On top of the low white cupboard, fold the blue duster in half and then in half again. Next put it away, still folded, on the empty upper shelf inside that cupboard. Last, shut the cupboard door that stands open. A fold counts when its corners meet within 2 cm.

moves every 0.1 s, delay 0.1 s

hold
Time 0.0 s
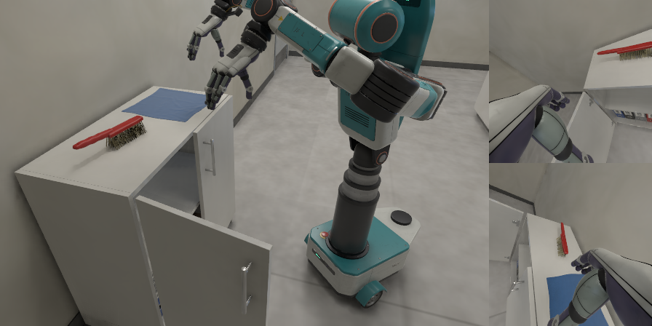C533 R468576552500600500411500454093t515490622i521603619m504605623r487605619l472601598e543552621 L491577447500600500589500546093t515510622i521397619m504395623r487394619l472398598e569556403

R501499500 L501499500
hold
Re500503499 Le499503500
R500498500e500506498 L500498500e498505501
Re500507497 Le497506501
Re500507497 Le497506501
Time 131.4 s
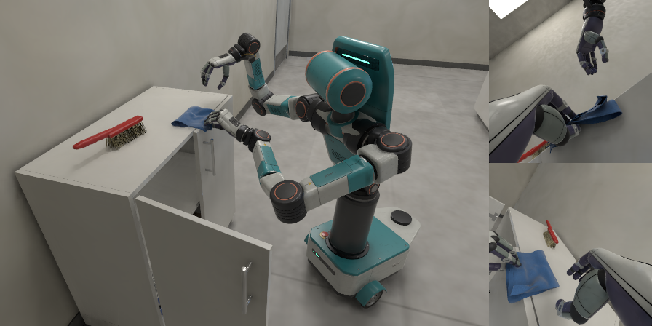C533 R469610571466593485415462463048t515516622i521579623m504579623r487579620l472581607e526649616 L468635537415534541530594485003t515462623i521441622m504447625r487452620l472445607e533650432

Li500499500l500499501
Lt500499498i500505498m500496500
Li500509497
Li500507498m500498500
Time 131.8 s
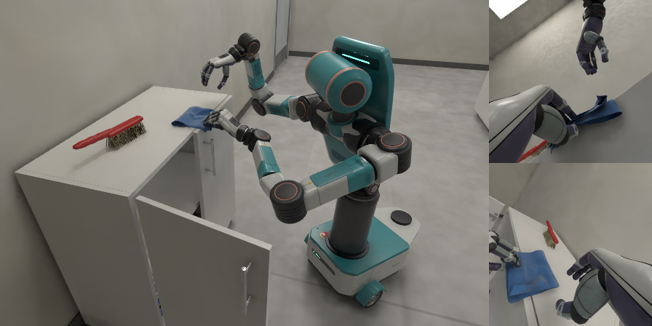C533 R469610571466593485415463463048t515516622i521579623m504579623r487579620l472581607e526649616 L468635537415534541530594485003t515462623i521444621m504445625r487452620l472444607e533650432

Li499506498m500502498
Li499505498
Lm500503498
Lm501503498
Lm501504498
hold
Lm500503498
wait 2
Lm500503498
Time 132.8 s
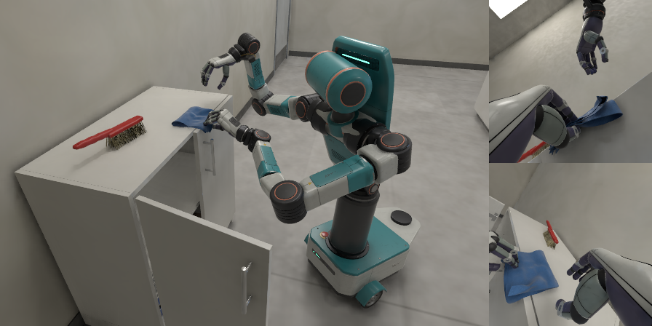C533 R469610571466593485415463463048t515516622i521579623m504579623r487579620l472581607e526649616 L468635537415534541530594485001t514465623i521448620m504448621r487452620l472444607e533650432

hold
L500496500500500498500e498492499
L499489499498500494500e495480498
L498480498496500491500e493469496
L497472496495500489500e493458494
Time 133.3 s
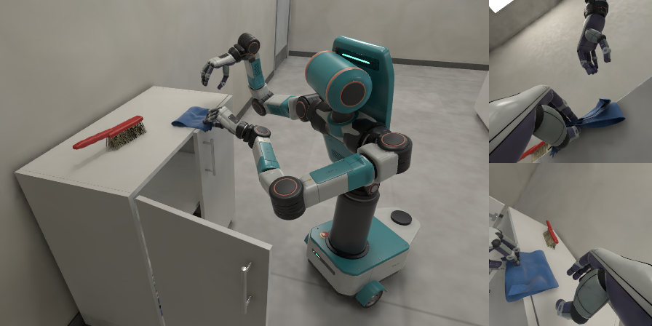C533 R469610571466593485415462463048t515516622i521579623m504579623r487579620l472581607e526649616 L467633536418540540536592483001t514465623i521448620m504448620r487452620l472444607e532646432

L496466493494500489500e495445493
L495462491494500489500e499442492
L494460487495500489500e504445490
L495460482495499490500e508449489
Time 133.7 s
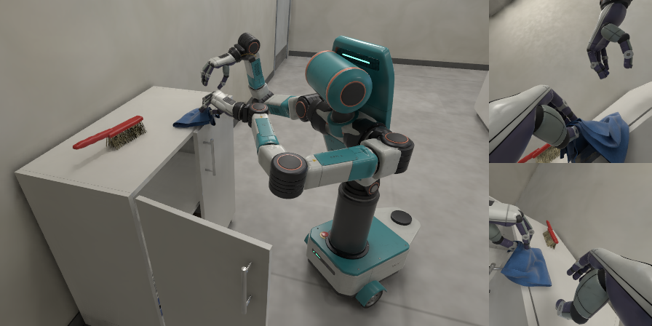C533 R469610571466593485415462463048t515516622i521579623m504579623r487579620l472581607e526649616 L465618533426556536550583475001t514465623i521448619m504448620r487452620l472444607e530624429

L497461476496499491500e513454484
L500464469497499492500
L501470461497498493500
L503480456497497494500
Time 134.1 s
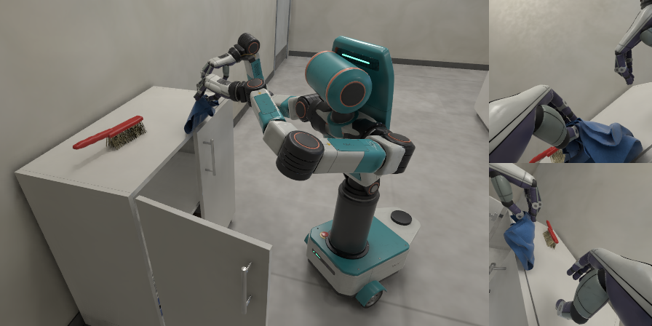C533 R469610571466593485415463463048t515516622i521579623m504579623r487579620l472581607e526649616 L464602521433567531561574472001t514465623i521448619m504449620r487452620l472444607e535604422

L505491453498497495500e523488469
L505503451499497497500e524498466
L506512451499496498500e524507465
L506518453499496498500e523514467
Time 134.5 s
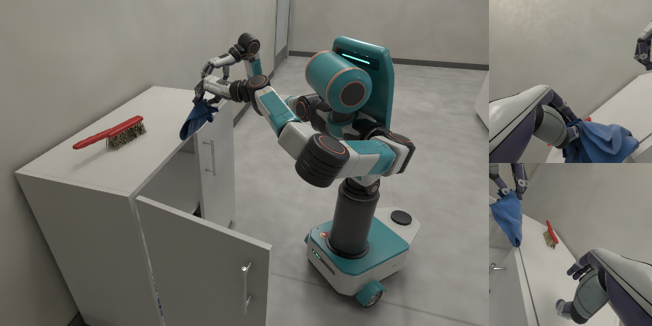C533 R469610571466593484415462463048t515516622i521579623m504579623r487579620l472581607e526649616 L466601499436572526567569473001t514465623i521448619m504449620r487452620l472444607e545599408

L506521455499497499500e524516469
L505526458500497499500e524519471
L503533462500497499500
L501539469500498500500
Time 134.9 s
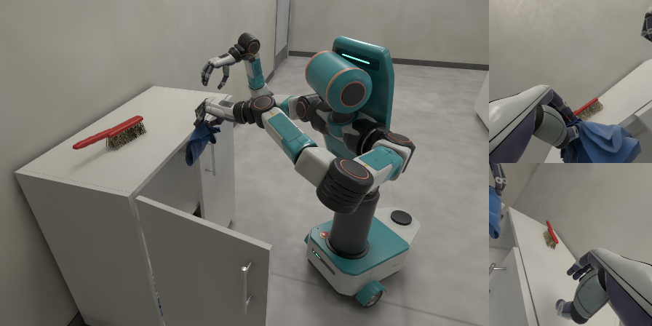C533 R469610571466593484415462463048t515516622i521579623m504579623r487579620l472581607e526649616 L468612480436573523569568476001t514465623i521448619m504449620r487452620l472444607e556607394

L500544476500498501500
L498548485500499502500e509539490
L497550490501500502500e506541496
L496550493501500502500e506543498
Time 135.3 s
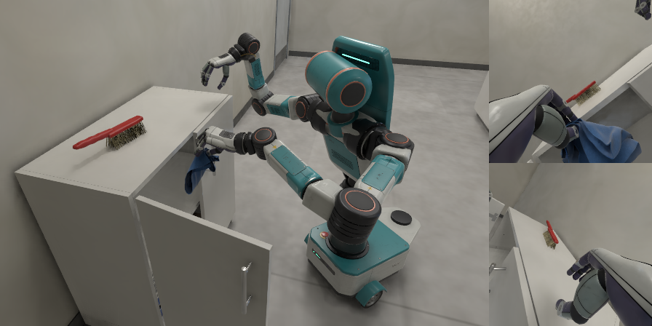C533 R469610571466593484415462463048t515516622i521579623m504579623r487579620l472581607e526649616 L467632470434572522568570478001t514465623i521448619m504449620r487452620l472444607e561622387

L496551493501499502500e507544500
L496551493501500503500e510544502
L496551493
L496550493500500502500
